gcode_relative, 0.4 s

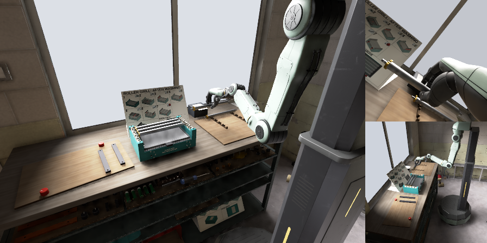R 682 -52 167, 44 2 -90, 90 6 44, 16, tips 20 37 148, 31 72 150, 9 72 150, -14 51 67. Base. Camera -350 574 633, 83 -34 -44, -38 -92 -1

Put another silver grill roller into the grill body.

G91 G1 X-26.4 Y77.7 Z0.9 A0.1 B-3.5 C0.1 S1.7
